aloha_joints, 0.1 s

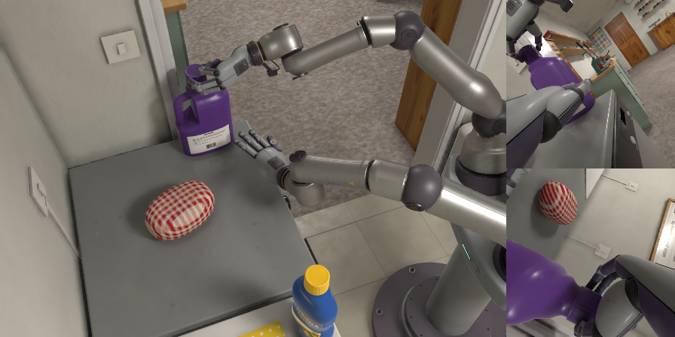R joints 3 40 71 -68 -10 -37, 816 -329 1124, 87 -42 -27, 43 90 -1, 50, tips 16 18 137, 25 84 138, 5 84 138, -11 28 71. L joints -25 68 55 62 21 -91, 659 -203 862, 26 -41 -88, -47 74 -48, 34, tips 61 -114 82, 33 -159 105, 6 -170 111, -22 -160 106. Camera 703 725 2013, -1 -63 -78, -100 7 -5
[-0.438, 1.189, 0.959, 1.087, 0.369, -1.591, 0.32, 0.061, -0.114, 0.082, 0.033, -0.159, 0.105, 0.006, -0.170, 0.111, -0.022, -0.160, 0.106, 0.047, 0.693, 1.236, -1.184, -0.176, -0.639, 0.47, 0.016, 0.018, 0.137, 0.025, 0.084, 0.138, 0.005, 0.084, 0.138, -0.011, 0.028, 0.071]

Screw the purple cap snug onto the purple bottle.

[-0.438, 1.189, 0.959, 1.087, 0.369, -1.591, 0.32, 0.061, -0.114, 0.082, 0.034, -0.159, 0.105, 0.005, -0.169, 0.111, -0.022, -0.160, 0.105, 0.047, 0.693, 1.236, -1.190, -0.174, -0.635, 0.33, 0.020, 0.061, 0.123, 0.024, 0.062, 0.133, 0.005, 0.061, 0.130, -0.011, 0.028, 0.071]
